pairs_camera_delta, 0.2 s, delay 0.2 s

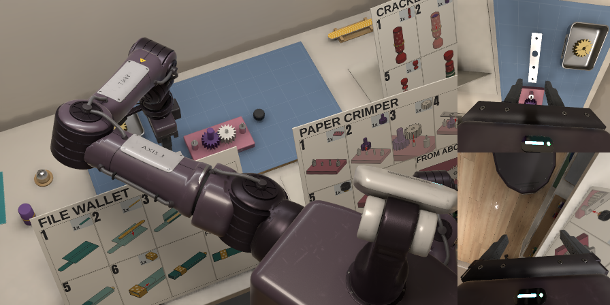R 373 176 1563, 2 52 85, -79 -51 33, 110. L -147 -31 1703, 2 52 85, -38 -78 49, 46. Base. Camera 2345, -2 -52 -85

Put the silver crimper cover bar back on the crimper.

R: position x=+0 y=+0 z=+0 rotation rx=+0.1 ry=+0.0 rz=+0.0 | L: position x=-72 y=+37 z=+1 grip=-1 | base forward=+0 left=+0 turn_left=+0.0
